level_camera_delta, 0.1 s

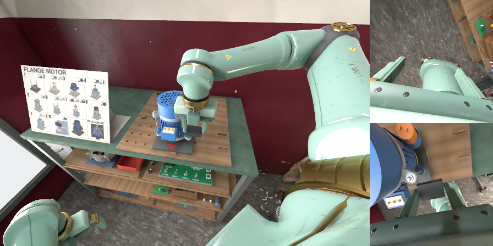R 32 321 316, 3 99 13, 98 0 -18, 51. L -334 575 69, 0 100 0, 83 0 56, 110. Base. Head -34 43. Camera 1324, 0 68 74, 100 0 0

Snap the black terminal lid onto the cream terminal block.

R452472496500500500489 L500500500500500500500 B500500500
